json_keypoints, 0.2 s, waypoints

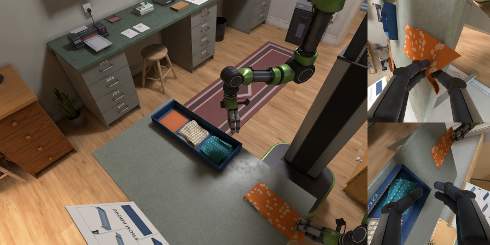R 457 -280 155, 46 59 -67, 41 53 74, 22, tips 0 -20 145, 12 18 147, -12 19 146. L 576 142 26, 8 -81 -59, -6 58 -81, 0, tips 0 7 147, 12 -6 148, -12 -6 148. Base. Camera 1009 38 950, -41 -49 -77, -71 70 -7
{"right": {"points": [402.4, -350.2, 234.8, 448.8, -290.8, 139.1, 465.8, -268.9, 170.0], "thumb": [0.0, -20.0, 145.4], "index": [11.5, 18.5, 146.6], "middle": [-11.5, 18.7, 146.5]}, "left": {"points": [566.8, 238.3, 96.8, 575.8, 147.3, 18.3, 577.1, 135.7, 34.5], "thumb": [0.0, 7.1, 146.9], "index": [11.5, -5.6, 148.0], "middle": [-11.5, -5.9, 147.6]}, "base": [0.0, 0.0, 0.000]}

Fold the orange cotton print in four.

{"right": {"points": [402.4, -350.2, 234.8, 448.6, -291.0, 139.0, 465.9, -268.8, 170.1], "thumb": [0.0, -19.9, 145.2], "index": [11.5, 18.8, 146.1], "middle": [-11.5, 18.7, 146.3]}, "left": {"points": [567.0, 227.5, 120.7, 575.9, 137.3, 41.5, 577.2, 125.5, 57.6], "thumb": [0.0, -4.6, 141.5], "index": [11.5, 4.9, 143.6], "middle": [-11.5, 3.1, 143.7]}, "base": [-0.1, 0.0, 0.000]}
